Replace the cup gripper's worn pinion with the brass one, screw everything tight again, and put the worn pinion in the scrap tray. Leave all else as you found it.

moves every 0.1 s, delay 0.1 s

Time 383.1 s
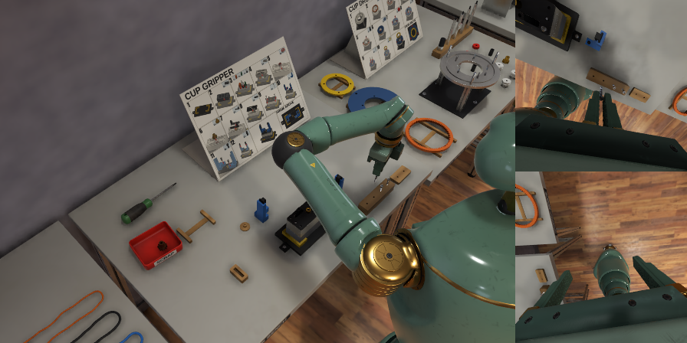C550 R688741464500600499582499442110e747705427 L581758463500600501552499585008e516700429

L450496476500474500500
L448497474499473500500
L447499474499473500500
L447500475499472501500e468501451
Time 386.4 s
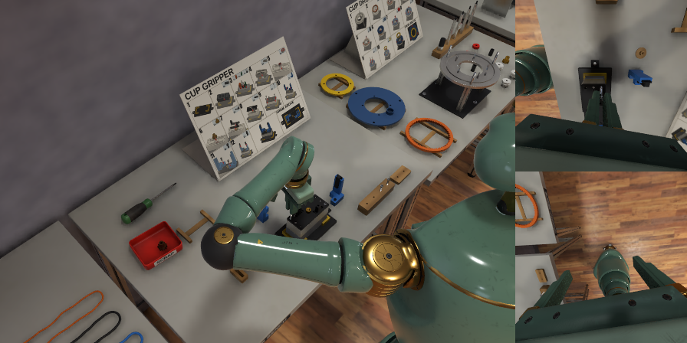C550 R688741464500600499582499442110e747705427 L521764436501600502448499585008e481709373

hold
L499507500
L499512500
L499518500
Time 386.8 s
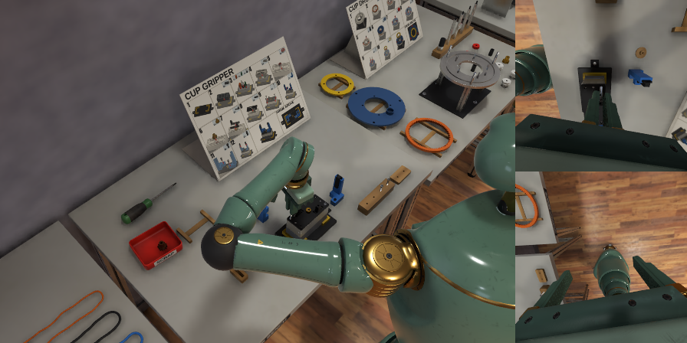C550 R688741464500600499582499442110e747705427 L521765436501600502448499585009e481710373

L500522500
L500521499
L499519497
L498515498
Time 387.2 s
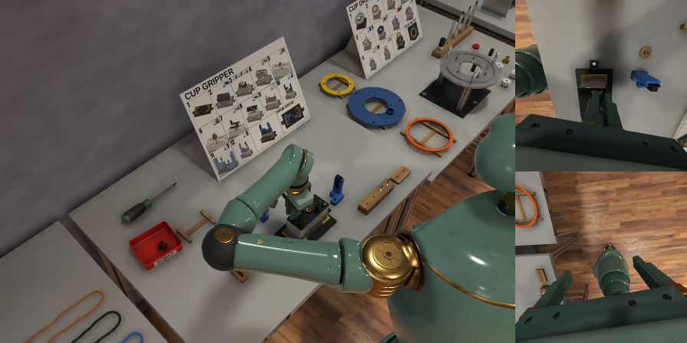C550 R688741464500600499582499442110e747705427 L522772436501600502448499585008e481712374

L498510498
hold
hold
hold
L499505499500523500500
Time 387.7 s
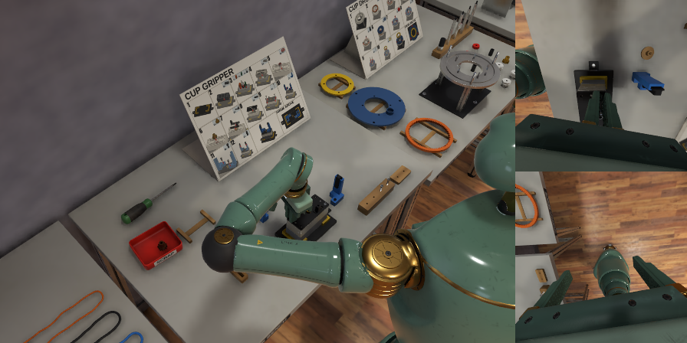C550 R688741464500600499582499442110e747705427 L521774436501600502448499585008e481713374

L499505499500546501500e500497500
L499505499500553501500e500493501
L499504499500554501500e500495501
L499503499500554501500
